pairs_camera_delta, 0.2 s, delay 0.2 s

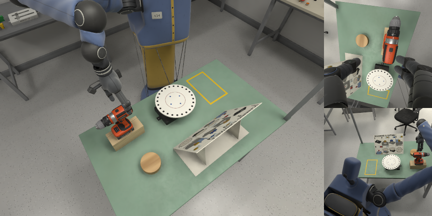R -175 -22 785, 15 60 78, -63 -55 54, 94, tips 0 -59 176, 15 58 178, -15 58 178. Base. Camera 1853, -3 -55 -83

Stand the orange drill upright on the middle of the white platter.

position x=-47 y=+15 z=+40 rotation rx=+4.1 ry=-3.9 rz=+6.0 grip=+1 thumb thumb_x=+0 thumb_y=+0 thumb_z=+0 index index_x=+0 index_y=+0 index_z=+0 middle middle_x=+0 middle_y=+0 middle_z=+0 | base forward=+0 left=+0 turn_left=+0.0
